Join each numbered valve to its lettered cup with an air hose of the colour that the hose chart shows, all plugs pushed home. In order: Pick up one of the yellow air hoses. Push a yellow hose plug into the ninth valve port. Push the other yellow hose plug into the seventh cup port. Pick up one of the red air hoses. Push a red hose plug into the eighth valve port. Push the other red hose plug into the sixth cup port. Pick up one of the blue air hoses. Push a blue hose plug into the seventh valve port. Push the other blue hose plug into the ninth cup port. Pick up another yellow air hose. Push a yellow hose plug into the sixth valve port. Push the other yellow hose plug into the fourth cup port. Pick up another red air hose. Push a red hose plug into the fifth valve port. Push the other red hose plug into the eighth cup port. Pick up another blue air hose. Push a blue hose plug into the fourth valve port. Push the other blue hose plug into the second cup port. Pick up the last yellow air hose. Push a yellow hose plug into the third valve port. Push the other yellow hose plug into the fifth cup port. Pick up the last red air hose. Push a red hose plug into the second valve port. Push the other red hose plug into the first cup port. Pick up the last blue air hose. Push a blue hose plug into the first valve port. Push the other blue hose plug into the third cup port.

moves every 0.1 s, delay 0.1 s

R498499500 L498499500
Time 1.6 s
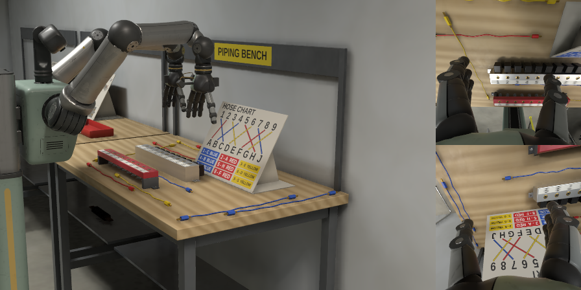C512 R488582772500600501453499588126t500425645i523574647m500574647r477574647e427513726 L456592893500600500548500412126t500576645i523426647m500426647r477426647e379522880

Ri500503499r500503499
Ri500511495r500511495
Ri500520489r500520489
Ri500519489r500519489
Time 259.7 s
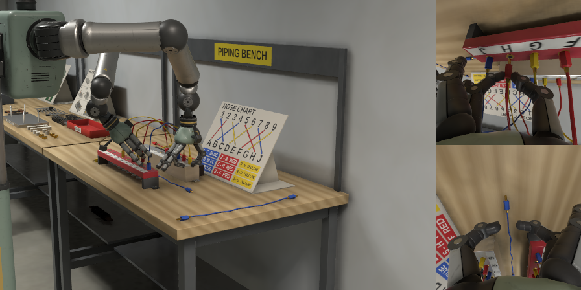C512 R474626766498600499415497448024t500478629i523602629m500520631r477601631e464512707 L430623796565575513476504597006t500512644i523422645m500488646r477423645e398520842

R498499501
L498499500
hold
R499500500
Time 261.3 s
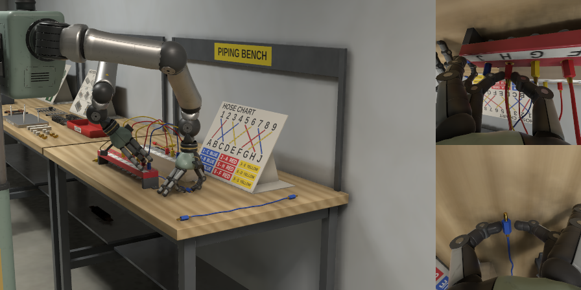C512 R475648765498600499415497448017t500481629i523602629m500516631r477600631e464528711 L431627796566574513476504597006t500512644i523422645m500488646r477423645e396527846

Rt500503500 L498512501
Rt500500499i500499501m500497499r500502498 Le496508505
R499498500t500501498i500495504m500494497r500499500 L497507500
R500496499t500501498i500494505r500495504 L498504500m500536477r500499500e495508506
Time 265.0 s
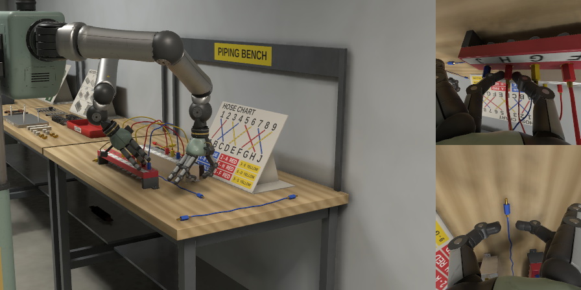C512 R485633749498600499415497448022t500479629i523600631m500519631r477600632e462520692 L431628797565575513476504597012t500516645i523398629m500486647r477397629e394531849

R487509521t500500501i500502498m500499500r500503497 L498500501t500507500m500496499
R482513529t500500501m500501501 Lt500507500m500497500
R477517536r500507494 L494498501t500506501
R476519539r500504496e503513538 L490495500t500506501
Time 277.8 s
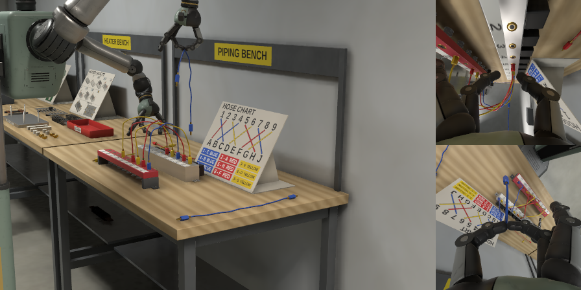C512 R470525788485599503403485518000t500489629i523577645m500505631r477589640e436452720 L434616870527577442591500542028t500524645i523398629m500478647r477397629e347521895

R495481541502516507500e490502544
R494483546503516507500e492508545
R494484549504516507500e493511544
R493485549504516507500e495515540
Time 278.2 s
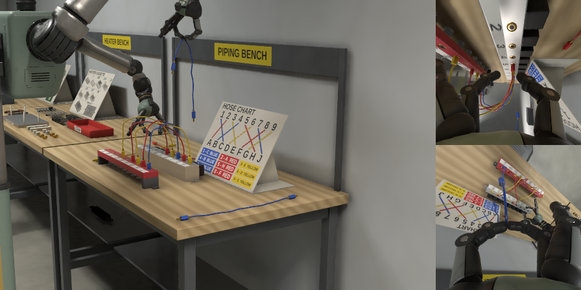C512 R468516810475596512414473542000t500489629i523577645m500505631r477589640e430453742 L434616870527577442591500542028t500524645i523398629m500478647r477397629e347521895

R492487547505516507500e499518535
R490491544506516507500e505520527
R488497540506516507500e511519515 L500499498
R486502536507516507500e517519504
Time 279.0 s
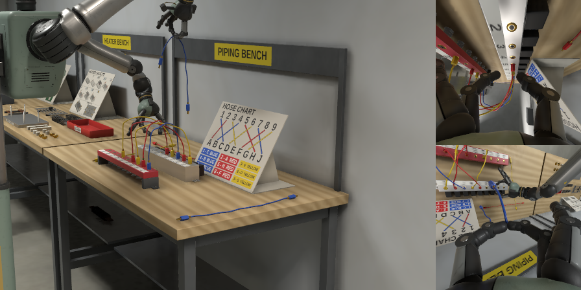C512 R456517844468586539447450568000t500489629i523577645m500505631r477589640e440466749 L434616870527577442591500542028t500524645i523398629m500478647r477397629e347521895

R472527517511516505500
R470530514511516504500
R470533510510515504500
R470534507510513503500
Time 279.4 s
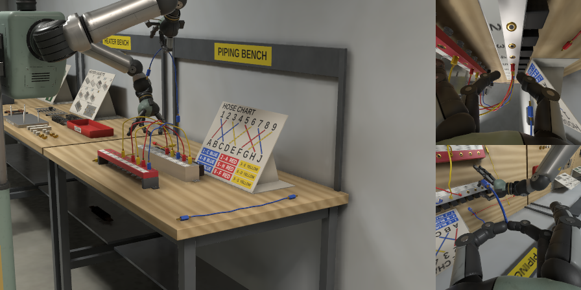C512 R445530852473577557468437571000t500489629i523577645m500505631r477589640e455485737 L434616870527577442591500542028t500524645i523398629m500478647r477397629e347521895

R473533506509511502500
R477531505508510502500
R481529503507509502500
R484526502506507502500
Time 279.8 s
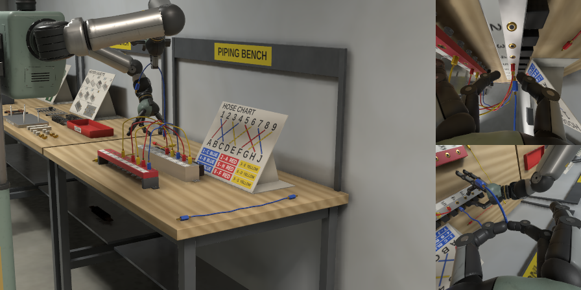C512 R433546856483568571484427566000t500489629i523577645m500505631r477589640e462503732 L434616870527577442591500542028t500524645i523398629m500478647r477397629e347521895

R487522502504505501500
R490518501503504500500
R493515500
R497511499501501500500
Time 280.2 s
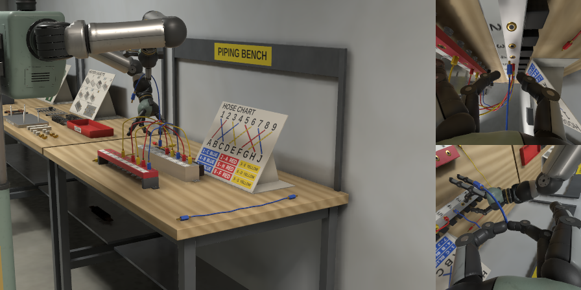C512 R429554858486565575488424564000t500489629i523577645m500505631r477589640e462510732 L434616870527577442591500542028t500524645i523398629m500478647r477397629e347521895

R498508498
R500506498
R500504498
hold
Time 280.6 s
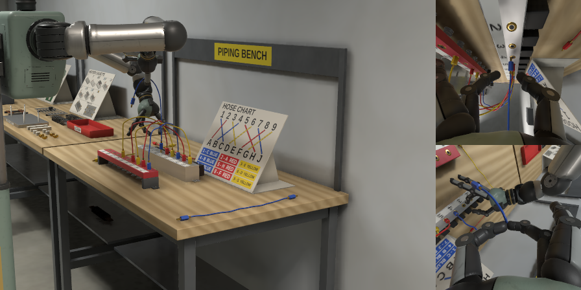C512 R429558858487564575489423563000t500489629i523577645m500505631r477589640e463513732 L434616870527577442591500542028t500524645i523398629m500478647r477397629e347521895

R499500498
hold
hold
hold
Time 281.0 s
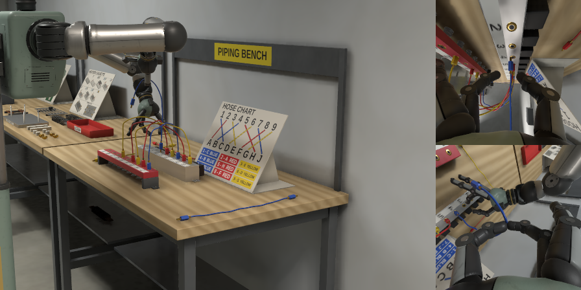C512 R429558858487564575489423563000t500489629i523577645m500505631r477589640e463513732 L434616870527577442591500542028t500524645i523398629m500478647r477397629e347521895

hold
hold
hold
hold
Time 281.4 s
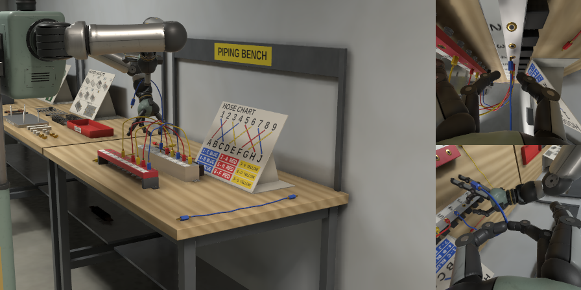C512 R429558858487564575489423563000t500489629i523577645m500505631r477589640e463513732 L434616870527577442591500542028t500524645i523398629m500478647r477397629e347521895

hold
hold
hold
hold
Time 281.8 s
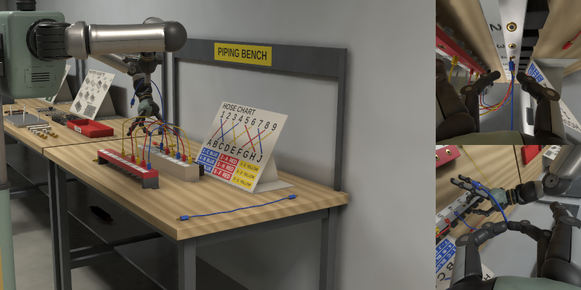C512 R429558858487564575489423563000t500489629i523577645m500505631r477589640e463513732 L434616870527577442591500542028t500524645i523398629m500478647r477397629e347521895

hold
hold
hold
hold
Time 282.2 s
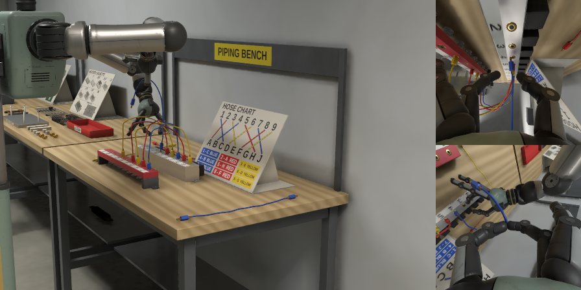C512 R429558858487564575489423563000t500489629i523577645m500505631r477589640e463513732 L434616870527577442591500542028t500524645i523398629m500478647r477397629e347521895

hold
hold
hold
hold
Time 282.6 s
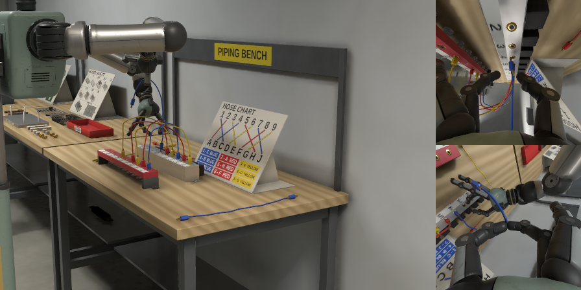C512 R429558858487564575489423563000t500489629i523577645m500505631r477589640e463513732 L434616870527577442591500542028t500524645i523398629m500478647r477397629e347521895

hold
hold
hold
hold
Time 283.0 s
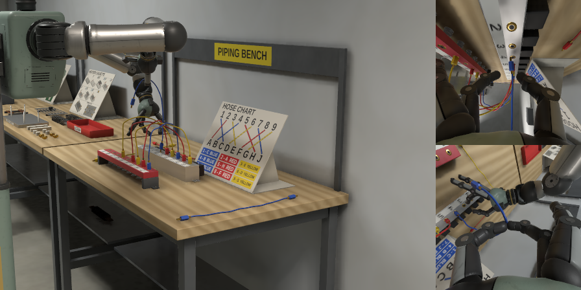C512 R429558858487564575489423563000t500489629i523577645m500505631r477589640e463513732 L434616870527577442591500542028t500524645i523398629m500478647r477397629e347521895

hold
hold
hold
hold
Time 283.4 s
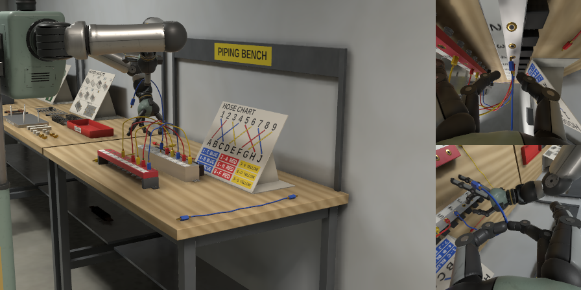C512 R429558858487564575489423563000t500489629i523577645m500505631r477589640e463513732 L434616870527577442591500542028t500524645i523398629m500478647r477397629e347521895

hold
hold
hold
hold
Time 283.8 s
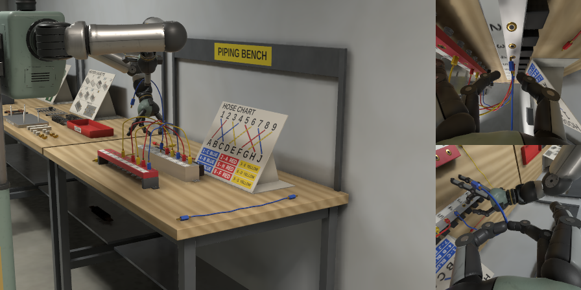C512 R429558858487564575489423563000t500489629i523577645m500505631r477589640e463513732 L434616870527577442591500542028t500524645i523398629m500478647r477397629e347521895

hold
hold
hold
hold
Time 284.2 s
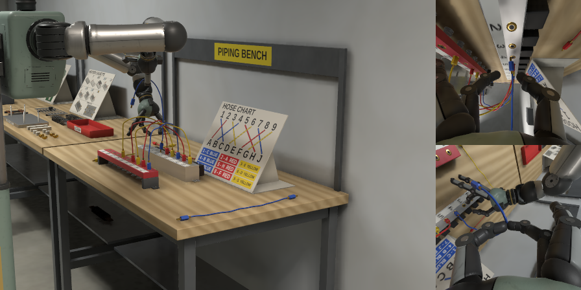C512 R429558858487564575489423563000t500489629i523577645m500505631r477589640e463513732 L434616870527577442591500542028t500524645i523398629m500478647r477397629e347521895

hold
hold
hold
hold
